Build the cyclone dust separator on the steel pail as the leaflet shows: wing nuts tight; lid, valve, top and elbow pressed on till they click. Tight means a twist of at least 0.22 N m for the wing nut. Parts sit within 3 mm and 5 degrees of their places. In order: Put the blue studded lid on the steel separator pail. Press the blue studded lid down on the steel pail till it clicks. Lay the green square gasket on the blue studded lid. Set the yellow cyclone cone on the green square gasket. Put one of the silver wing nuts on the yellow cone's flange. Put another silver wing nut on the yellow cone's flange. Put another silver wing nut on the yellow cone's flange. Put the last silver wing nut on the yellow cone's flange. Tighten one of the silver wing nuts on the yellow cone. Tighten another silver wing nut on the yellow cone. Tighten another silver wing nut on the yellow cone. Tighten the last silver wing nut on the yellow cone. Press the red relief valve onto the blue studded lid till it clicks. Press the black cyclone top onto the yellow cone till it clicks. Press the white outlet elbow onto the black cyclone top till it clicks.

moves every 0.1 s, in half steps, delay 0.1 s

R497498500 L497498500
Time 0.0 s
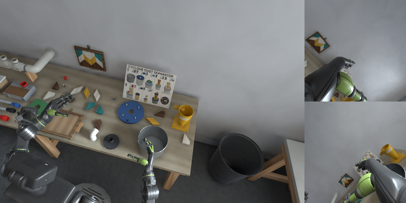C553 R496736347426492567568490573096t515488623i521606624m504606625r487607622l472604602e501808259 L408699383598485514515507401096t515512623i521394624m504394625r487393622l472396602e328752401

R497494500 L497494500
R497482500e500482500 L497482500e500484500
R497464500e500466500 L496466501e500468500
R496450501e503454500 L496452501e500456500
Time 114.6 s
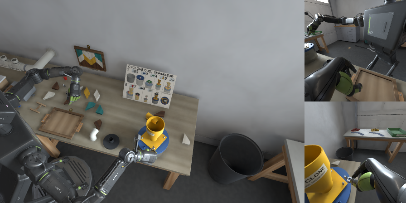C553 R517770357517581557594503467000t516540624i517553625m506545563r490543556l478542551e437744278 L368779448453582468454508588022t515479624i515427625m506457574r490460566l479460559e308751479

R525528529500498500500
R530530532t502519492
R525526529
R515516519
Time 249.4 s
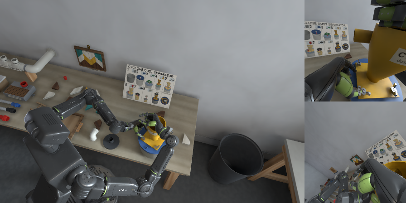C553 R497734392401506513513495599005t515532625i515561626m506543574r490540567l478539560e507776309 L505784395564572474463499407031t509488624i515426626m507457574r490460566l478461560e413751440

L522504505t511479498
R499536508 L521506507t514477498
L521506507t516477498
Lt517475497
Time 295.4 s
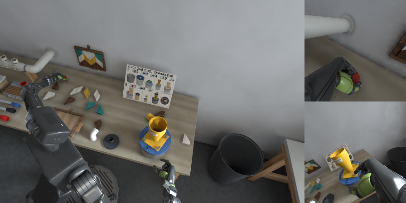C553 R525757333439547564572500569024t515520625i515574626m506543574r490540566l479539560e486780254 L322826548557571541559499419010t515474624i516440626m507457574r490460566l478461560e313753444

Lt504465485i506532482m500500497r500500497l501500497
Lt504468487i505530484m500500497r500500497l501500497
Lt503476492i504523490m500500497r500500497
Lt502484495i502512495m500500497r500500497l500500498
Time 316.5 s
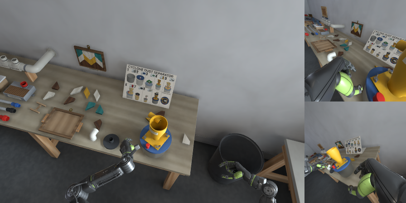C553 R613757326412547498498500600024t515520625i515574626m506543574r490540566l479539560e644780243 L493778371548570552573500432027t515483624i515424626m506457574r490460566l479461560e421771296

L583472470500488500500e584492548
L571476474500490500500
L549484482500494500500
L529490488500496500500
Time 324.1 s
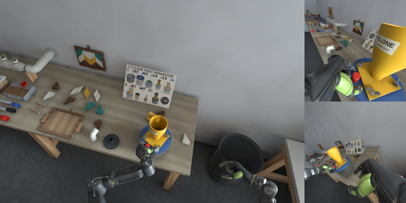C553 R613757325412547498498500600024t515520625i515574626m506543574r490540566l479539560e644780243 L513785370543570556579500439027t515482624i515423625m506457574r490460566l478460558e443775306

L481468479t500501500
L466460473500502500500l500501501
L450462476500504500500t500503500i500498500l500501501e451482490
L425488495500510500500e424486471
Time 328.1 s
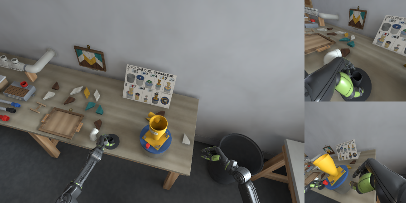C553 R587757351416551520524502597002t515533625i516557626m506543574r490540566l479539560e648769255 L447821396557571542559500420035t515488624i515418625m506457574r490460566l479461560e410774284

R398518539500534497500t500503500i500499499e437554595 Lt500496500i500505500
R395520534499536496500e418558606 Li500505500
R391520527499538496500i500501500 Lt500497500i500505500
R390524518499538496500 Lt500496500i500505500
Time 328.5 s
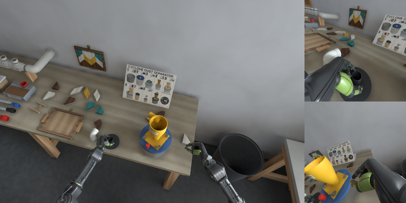C553 R566761361425553539547501588000t515537625i516555625m506543574r490540566l479539560e636778274 L447822396557571542559500420026t515482624i515425625m506457574r490460566l479461560e410775284

R389528508498538497500 Li500505500
R392530501498536497500 Lt500496500i500505500
R391534491496536495500e367520564 Lt500496500i500505500
R394536484496536495500e368512553 Lt500495499i500506499
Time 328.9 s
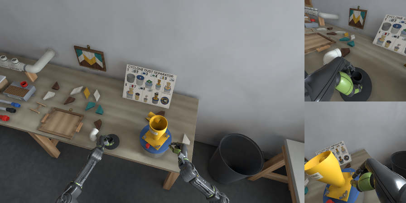C553 R543767364440556557569501572000t515538625i516555625m506543574r490540566l479539560e610787293 L447822396557571542559500420020t515479624i515430626m506457574r490460566l479461560e410775284

R404532479498532497500e378508535 Lt501482495i502519494m500500498r500500498l500499498
R417528476498528497500e391506520 Lt503469490i505531488m500500497r500500497l501500497
R443520479499520498500e421502509 Lt503465487i506534485m500500497r500500497l501499497
R466514486499512498500 Lt504464487i507534485m500500497r500500497l501499497
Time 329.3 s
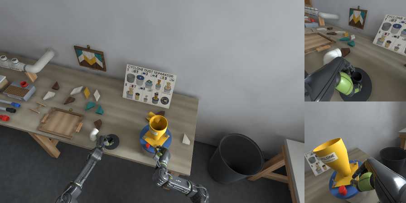C553 R523774361457558569585500553000t515538625i516555625m506543574r490540566l479539560e584789301 L446822396557571542559500420017t515477624i515432625m506457572r490460564l479461558e410775284

R487508493499506498500 Lm500500497r500500497
R495502497 Lt504464486i506534485m500500497r500500497l500500498
Lm500500497r500500497l500500498
hold
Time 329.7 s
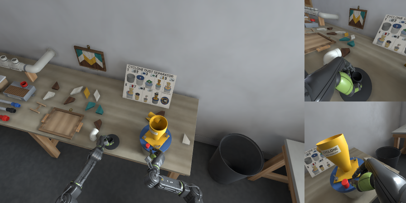C553 R518776359462559571588499548000t515538625i516555625m506543574r490540566l479539560e577790302 L447822396557571542559500420016t515476624i515433625m507457568r490460561l479460555e410775284

Lm500500497r500499497l500499498
hold
hold
Lm500499498r500499499l500499499
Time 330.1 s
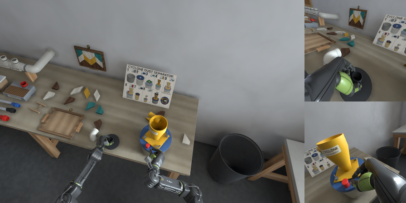C553 R517776359461559571588499548000t515538625i516555625m506543574r490540566l479539560e577790302 L447822396557571542559499420016t515476624i515432625m507457565r490459557l478459552e410775284

R503496498 L503496498
R503496495
Lm500499499r499499499
hold
R502498499
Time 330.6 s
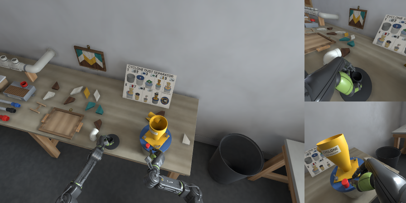C553 R518776359461559571588499548000t515538625i516555625m506543574r490540566l479539560e577790302 L447822396557571542559500420017t515476624i515432625m507455562r490458556l478458551e410775284

hold
R500504503t500505500i500496500
R497514510
R494524515t500505499i500496499
R492528522t502516494i503485494m500500498r500501498l500500498
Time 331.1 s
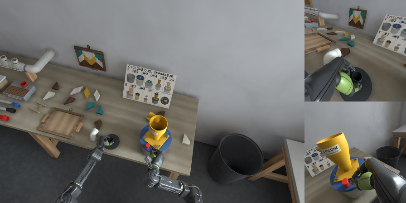C553 R517778360461559571588499548000t515541625i516554626m506543574r490540566l479539560e577790301 L447822396557571542559500420017t515476624i515432625m507455562r489458556l478458551e410775284

R489524521t503528487i505473487m500500497r500500497
R490514516t504535480i507465479m500500497r500500497l501500497
R495506509t505535481m500500497r500500497 L503496498
R498502504m500500497r500500497l501501497
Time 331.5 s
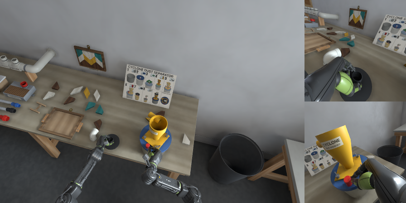C553 R514783365461559571588499548000t513544624i517551625m506543572r490540563l479539558e576791300 L447822396557571542559499420017t515476624i515432625m507455562r489458556l478458551e410775284

Rm500500497r500500497
Rm500500497r500500497l500500498
Rm500500497r500501497l500500498
Rm500500497l500500498
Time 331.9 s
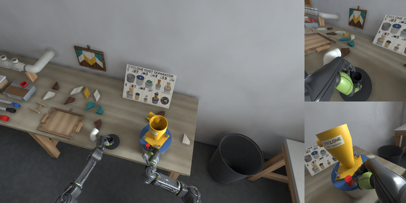C553 R514783366461559571588499548000t511545623i517551625m506544568r490540560l479540554e575791300 L447822396557571542559500420017t515476624i515432625m507455562r489458556l478458551e410775284

Rm500500497r500501498l500501498
R502498499r499501498
R500498500m500501498r499501499l500501499 L502496499
R498498501r499501499l500501499
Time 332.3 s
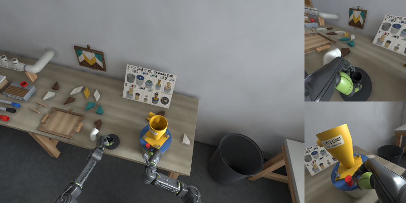C553 R514783366461559571588499548000t511545623i517551625m506544564r490541557l479541552e575791300 L447822396557571542559500420017t515476624i515432625m507455562r489458556l478458551e410775284

R498498501t508529484i506469482m500501499r500502499
Rt507524488i505474486m500501500r500501500
Rt506519492i503479490m500500501r500500501l500500501
Rt505514494i502484493m500499503r500499502l501499502
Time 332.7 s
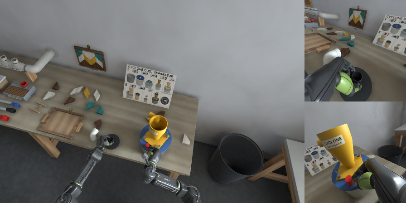C553 R513783366461559571588499548000t511545623i517551625m506545563r490543556l478542551e575791301 L447821396557571542559500420017t515476624i515432625m507455562r489458556l478458551e410775284

Rt504509497i501490496m500499503r500499503l501499502
Rt502505498i497493497m500499504r500499503l501499503
Ri495496498m500500504r500499503
Rt506503499i499495498m500500503r500499503l500499502
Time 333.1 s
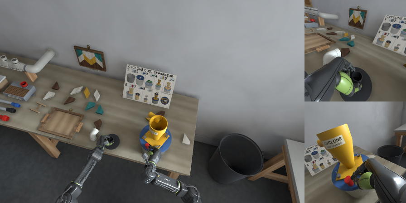C553 R513783366461559571588499548000t509547622i519549625m506544566r490541559l479541554e575791301 L447821396557571542559500420017t515476624i515432625m507455562r489458556l478458551e410775284

R506498495t508506499i501494498r500500502
R509498493t508505499i501494498m500500501
R509498493t507500500i500499499m500500502r500500502l501500502e507498502
R508498494t507494501i499505500m500500504l500500502e505496503
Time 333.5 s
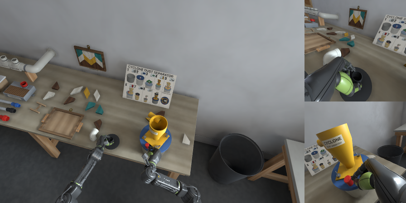C553 R514784366461559571588499548000t508546622i518549625m506544569r490541562l478540556e575792300 L447822396557571542559500420017t515476624i515432625m507455562r489458556l478458551e410775284

Rt507491502i499508501m500500504r500500502
Ri499507501r500500502l500500502
Rr500500502
hold
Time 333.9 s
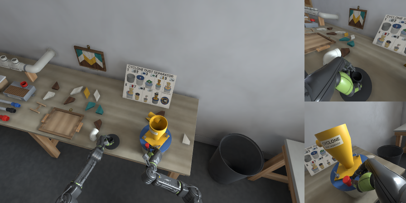C553 R515784365461559571588499548000t514538624i517556625m506544574r490541564l478540558e576791301 L447822396557571542559500420017t515476624i515432625m507455562r489458556l478458551e410775284

hold
R503486495t500492500i499508500
R502474496t500494500i499506500
R492472499t500489500i499511500
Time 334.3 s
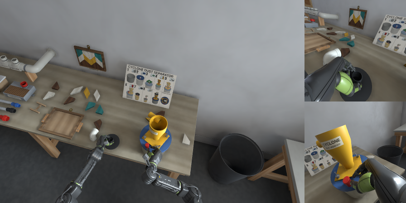C553 R515782365461559571588499548004t515533624i516561625m506544574r490541566l478540559e576791301 L447822396557571542559500420017t515476624i515432625m507455562r489458556l478458551e410775284

R481478505
R469488509
R466496509
R474504505
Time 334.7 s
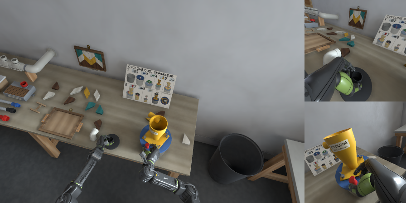C553 R509779367461559571588499548017t515525624i515569625m506544574r490541566l478540559e571788303 L447822396557571542559500420017t515476624i515432625m507455562r489458556l478458551e410775284

R487508503
R496508501
hold
hold
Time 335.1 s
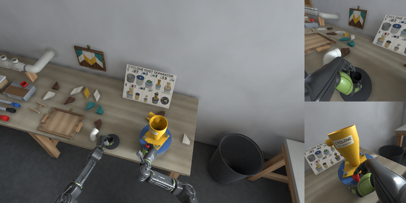C553 R506780368461559571588499548017t515524624i515569625m506544574r490541566l478540559e568788303 L447821396557571542559500420017t515476624i515432625m507455562r489458556l478458551e410775284

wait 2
R502500499
R502502499
R503504498
R503504498
R503504498
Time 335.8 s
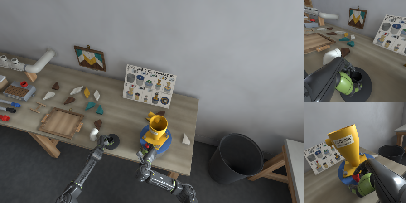C553 R506781368461559571588499548017t515524624i516569625m506544574r490541566l478540559e568788302 L447821396557571542559500420017t515476624i515432625m507455562r489458556l478458551e410775284

R505504496i499500500
hold
hold
R503502498i498500500
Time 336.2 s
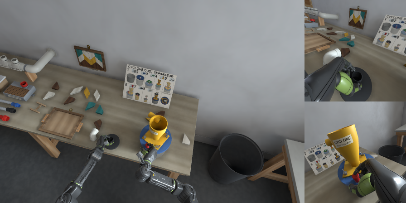C553 R507781367461558571588499548017t515524624i516569625m506544574r490541566l478540559e568789302 L447822396557571542559500420017t515476624i515432625m507455562r489458556l478458551e410775284

hold
hold
hold
hold
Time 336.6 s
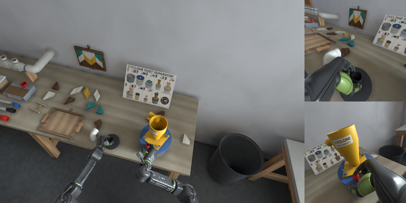C553 R507781367461558571587499548017t515524624i515570625m506544574r490541566l478540559e568789302 L447821396557571542559500420017t515476624i515432625m507455562r489458556l478458551e410775284

R503490498 L503478498
R505476496498502501500e501480514 L504456499
R509462483e509470521 L513428507
R518460465500498500500i500499500e517478515 L524410514500502500500
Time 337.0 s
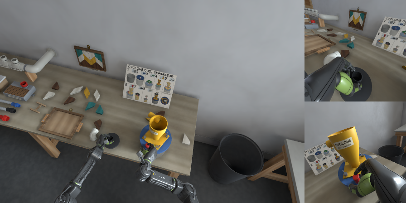C553 R507778367462559571588499548017t515524624i514570625m506544574r490541566l478540559e568787303 L447816396557571542560499420017t515476624i515432625m507455562r489458556l478458551e409773284

R534460463500492500500i501500500e533492507 L535400521500504500500
R549462474501486502500e552500502 L541398523500506500500
R557472514501476502500e576500499 L547398524500506500500
R560486547501468502500e589502491 L547398521500506500500
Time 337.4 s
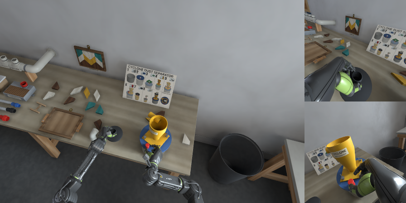C553 R514770361456558568584500555017t515524624i515569625m506544574r490541566l478540559e576784305 L455795401558571540557500418017t515476624i515432625m507455562r489458556l478458551e410766289

R569500540501464504500e602516471 L549398517500506500500
R577510511501462504500e611522453 L551400510500506500500
R584514487502462503500e623518439 L557400504502506499500
R585516476504462502500e628506427 L558400500500508500500
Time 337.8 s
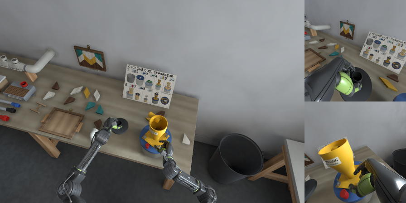C553 R528771367438557554566501575017t515524624i515570625m506544574r490541566l478540559e597787300 L465774405560571537554499416017t515476624i515432625m507455562r489458556l478458551e415758297

R586520470502462503500e628492417 L558400500500508500500
R586522468502462503500 L558402500500508500500
R586524463502462503500 L558404500500508500500
R582524458501462502500 L560404499500506500500
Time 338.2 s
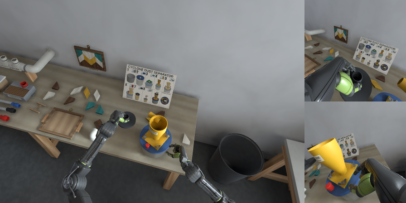C553 R546777360425555535543500590017t515524624i515570625m506544574r490541566l478540559e624786282 L478754405562571534548499412017t515476624i515432625m507455562r489458556l478458551e422748303

R579526448501464502500 L559402497500506500500
R577528442500464503500 L556406497500508500500e549438523
R565526441500470503500 L557424491500508500500e544448517
R556522445501476502500 L556440487502506499500t505464486
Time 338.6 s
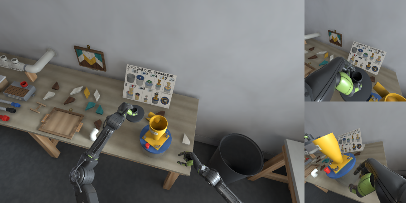C553 R562783348417554514517501599017t515524624i515570625m506544574r490541566l478540559e645771261 L491734405563571530544499410017t515476624i515432625m507455562r489458556l478458551e432737309

R548524447501478502500 L556456481502506499500
R543524448501478502500e517454454 L556474474500506500500
R539522449500478500500e510468461 L559492469500506500500
R529518457500482500500e508472471 L551500470500506500500
